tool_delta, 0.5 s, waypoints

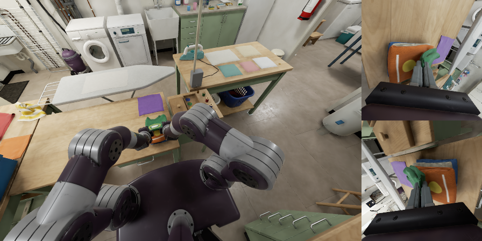R -104 695 410, -27 75 61, 15 66 -74, 7. L -213 694 374, -12 75 66, -28 -66 70, 7. Base. Camera 1636, 0 83 55, 100 0 0

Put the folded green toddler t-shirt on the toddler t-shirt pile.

R504535511506499500497 L503466511494500500498 B500500500
